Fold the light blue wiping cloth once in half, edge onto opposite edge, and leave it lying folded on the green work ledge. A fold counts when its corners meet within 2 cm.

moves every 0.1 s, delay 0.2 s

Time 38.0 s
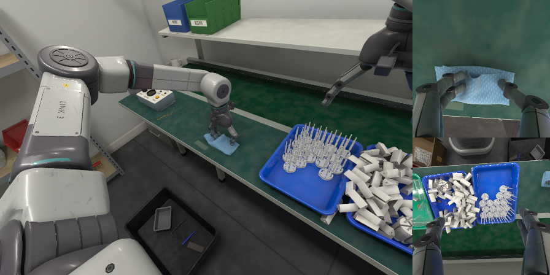C543 R572569327500600500428500570126t500425646i512574647m488574647e592548240 L495633383500600501573501432060t500540645i512463647m488463647e421531342

L500480498t500508500i500491500m500493500
L500474499t500501500i500497500
L499467500t500505500i500494500m500491500
L497463501t500501500i500499500m500496500
L497464502t500506500i500493500m500492500
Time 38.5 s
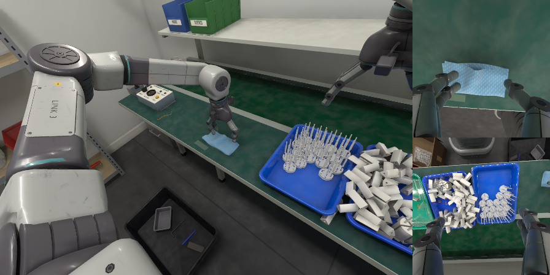C543 R572568327500600500428500570126t500425646i512574647m488574647e592548240 L495625383500600501573501432079t500549645i512452647m488454647e419529341

L497470501499500500500t500509500i500490500m500490500
L498482500t500509500
L499492499
hold
hold
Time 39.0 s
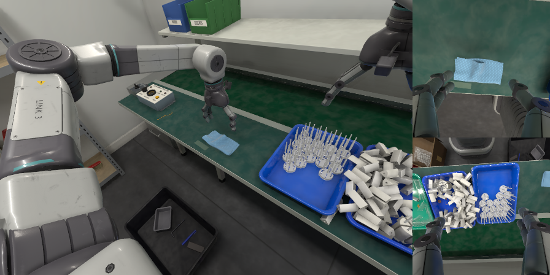C543 R572568327500600500428500570126t500425646i512574647m488574647e592548240 L494611384500600500573500432100t500559645i512442647m488442647e415526339

L498489496
L495479494t500506500i500494500m500494500
L490471491t500511500i500488500m500488500e486502494
L485469488t500510501i500487500
L482472486i500491500m500490500
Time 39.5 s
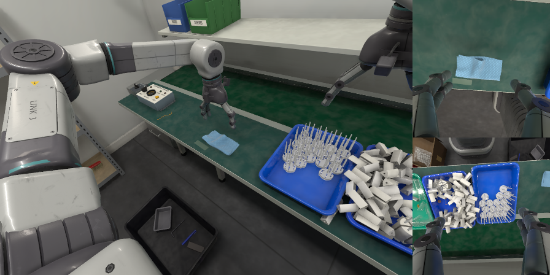C543 R572568327500600500428500570126t500425646i512574647m488574647e592548240 L492606383500600500573500432108t500563645i512438647m488438647e413525338

L482475486t500504500
L484482487t500504500i500499500
L487487489t500503499
L492493493
hold
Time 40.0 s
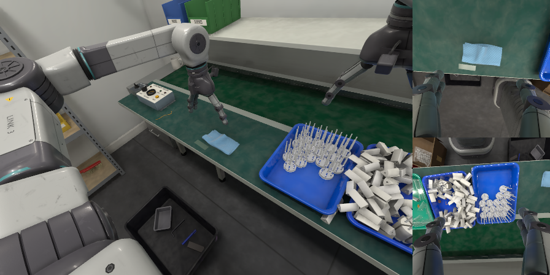C543 R572568327500600500428500569126t500425646i512574647m488574647e592548240 L484594377500600500573500432126t500574646i512426647m488425647e401530333

L500498499
hold
hold
hold
hold
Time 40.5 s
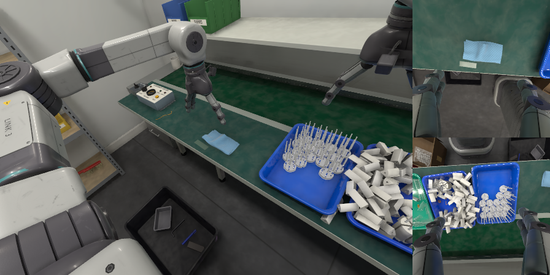C543 R572568327500600500428500570126t500425646i512574647m488574647e592548240 L483593376500600500573500432126t500575645i512426647m488426647e399531332

hold
hold
hold
hold
hold
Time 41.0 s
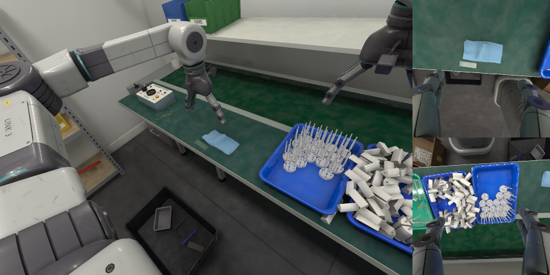C543 R572568327500600500428500569126t500425646i512574647m488574647e592548240 L483593376500600500573500432126t500575645i512426647m488426647e399531332

hold
hold
hold
hold
hold
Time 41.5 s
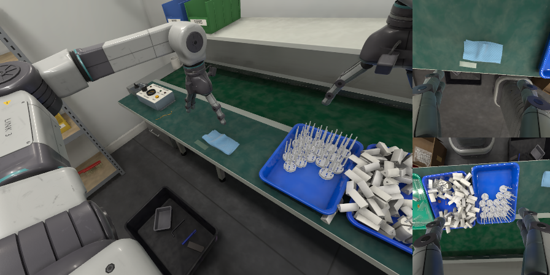C543 R572568327500600500428500569126t500425646i512574647m488574647e592548240 L483593376500600500573500432126t500575645i512426647m488426647e399531332

done
